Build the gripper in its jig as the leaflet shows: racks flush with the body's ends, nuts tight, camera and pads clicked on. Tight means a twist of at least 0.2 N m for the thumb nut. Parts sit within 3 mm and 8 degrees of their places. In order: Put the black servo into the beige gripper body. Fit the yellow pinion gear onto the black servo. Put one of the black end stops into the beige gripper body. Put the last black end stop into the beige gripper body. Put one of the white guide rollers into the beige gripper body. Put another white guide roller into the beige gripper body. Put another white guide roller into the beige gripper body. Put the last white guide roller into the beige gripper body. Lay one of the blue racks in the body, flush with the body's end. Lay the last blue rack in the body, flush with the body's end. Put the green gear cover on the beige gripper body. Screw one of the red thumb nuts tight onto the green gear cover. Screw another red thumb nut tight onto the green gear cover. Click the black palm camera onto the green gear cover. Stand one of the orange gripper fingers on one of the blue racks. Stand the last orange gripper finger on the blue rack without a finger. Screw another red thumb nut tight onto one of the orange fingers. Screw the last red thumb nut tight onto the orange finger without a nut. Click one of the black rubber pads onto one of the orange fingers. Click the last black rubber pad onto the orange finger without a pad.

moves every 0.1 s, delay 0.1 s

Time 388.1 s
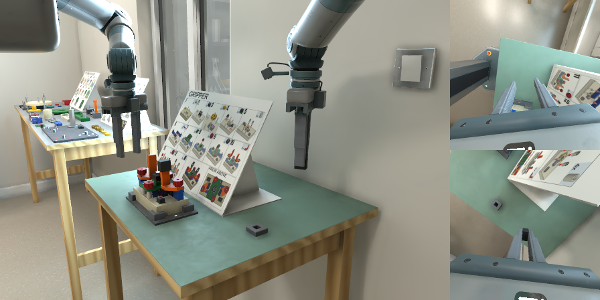C514 R540555446500600501538499592016e542452366 L429569502500600500558500581050e402468575

R446458497499484501500e501477504
R443465499499483501500e502482509
R440476501500482501500e502490515
R437488504500480501500e502496526
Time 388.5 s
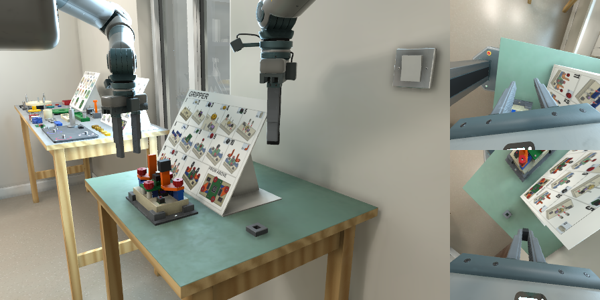C514 R522542445500600501520499598016e543445368 L429569502500600500558500581050e402468575

R435499507499479501500
R433507509499479500500
R433511512500479500500
R433512515500479500500
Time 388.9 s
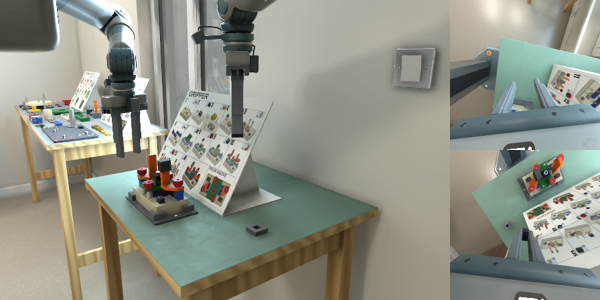C514 R501541447500600500497500600016e543447381 L429569502500600500558500581050e402467575

R434511518500479501500
R435511521500479501500e488516568
R436511523500479501500
R437512525500479501500
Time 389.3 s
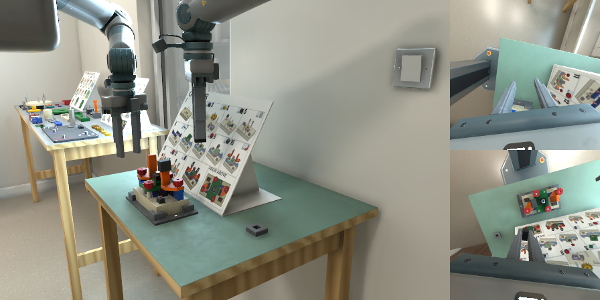C514 R480545454500600500473500596016e539453403 L429569503500600500558500581050e402467575

R440512527501480500500
R443511528501481500500
R452511525501484500500
R463511519500488501500
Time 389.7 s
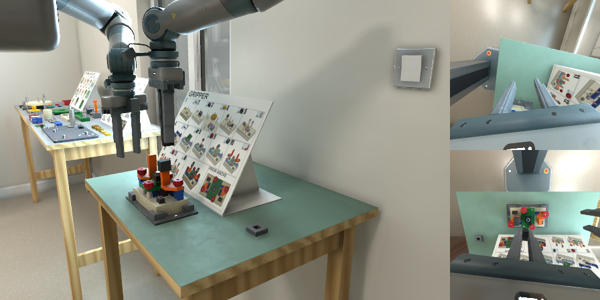C514 R460550463500600500452500587016e530459426 L429569503500600500558500581050e402467575

R477511512500492501500e485509524
R488511505
R496509501501498500500
R499506499
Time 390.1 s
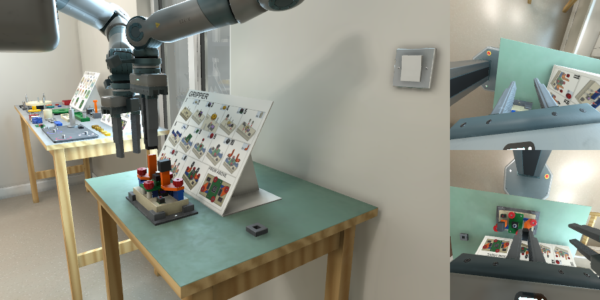C514 R453554468499600499444500583016e526463432 L428569503500600500558500581050e402468575

hold
R499501499
hold
hold
